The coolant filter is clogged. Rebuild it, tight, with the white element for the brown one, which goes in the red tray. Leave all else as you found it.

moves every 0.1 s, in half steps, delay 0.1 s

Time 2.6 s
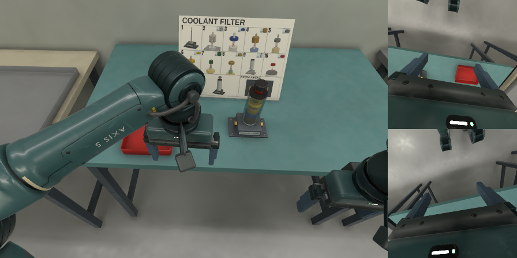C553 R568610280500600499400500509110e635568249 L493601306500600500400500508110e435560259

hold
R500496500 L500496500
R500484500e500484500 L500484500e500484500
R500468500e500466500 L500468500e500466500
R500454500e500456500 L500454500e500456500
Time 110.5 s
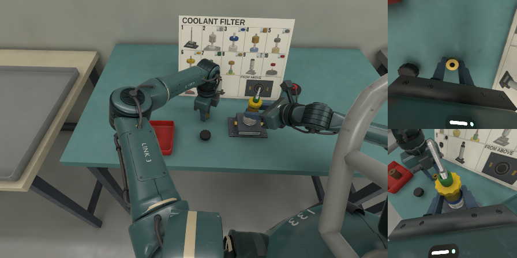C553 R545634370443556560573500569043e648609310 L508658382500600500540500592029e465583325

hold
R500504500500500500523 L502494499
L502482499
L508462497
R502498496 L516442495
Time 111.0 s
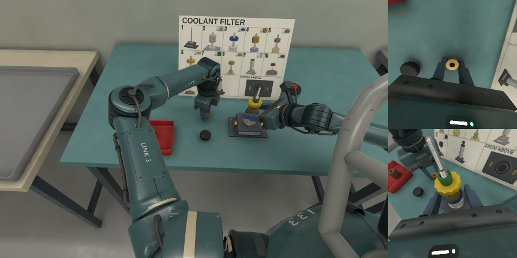C553 R546634370443556560573500569059e648609310 L509655382500600500540500592029e464583324

R510496489 L525422491500498500500
R521494480 L535410488
R535490469500502500500 L541402486500498500500
R550486459500504500500 L542402484e524446497
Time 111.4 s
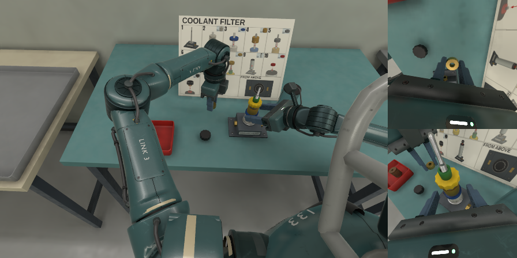C553 R549633367443556560573500568066e650609308 L515638380500600500539500592029e465575324

R568482462500508500500 L542400484500498500500
R583480474500512500500 L543400485498496501500
R596480492499516498500e562474445 L547406485
R602482509499520498514e558468445 L552416484500498500500
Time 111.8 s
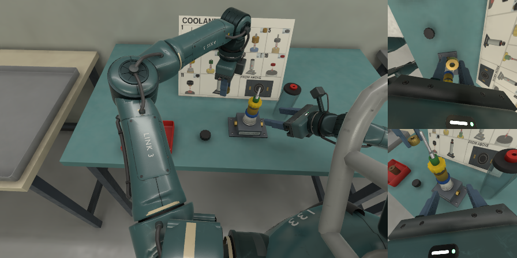C553 R564629360447556564578500563066e662607299 L524616377500600500537500593029e471564323

R597480527500520500500 L563434480
R584482537500518500500 L572456476500498500500
R562486539500514500500 L574480475500498500500
R541490531500510500500 L565498479500498500500
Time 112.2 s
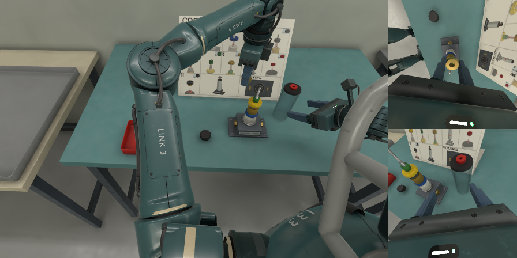C553 R584625366457556571586500552080e672602289 L539604373500600500536500593029e482557323

R522494520500506500500 L545504486
R509498511 L527504490
R503500505500502500500 L511504495
L504502500
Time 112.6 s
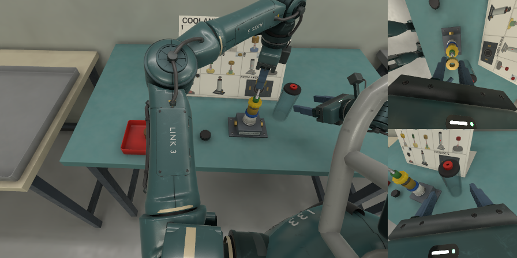C553 R588624370460556572588500548080e673601288 L547604370500600500535500594029e488557323

hold
L500500500
hold
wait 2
L500502500
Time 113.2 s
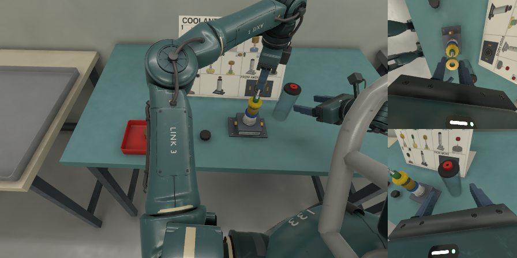C553 R588624370460556573588500548080e673601288 L548604370500600500535500594029e489557324

L500504500
L500508500
L498514501
L498522501
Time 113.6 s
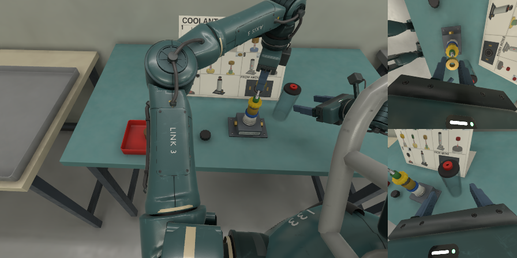C553 R588624370460556573588500548080e673601288 L548606370500600500535500594029e489557324

L498528501
L500530500
L500530500
L500526500
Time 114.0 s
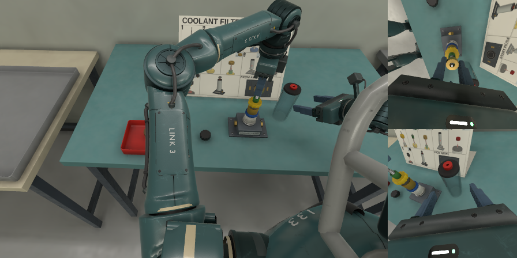C553 R588624370460556573588500548080e673601288 L547612370500600500535500593029e487560325

L500522500
L500516500
L500510500
L500504500
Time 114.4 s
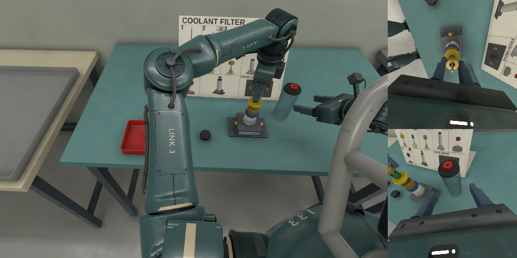C553 R588624370460556573588500548080e673601288 L547616370500600500535500594029e487562325

L498504501
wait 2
L498504501500524500500
L498504501500554500500
L498504501500582500500
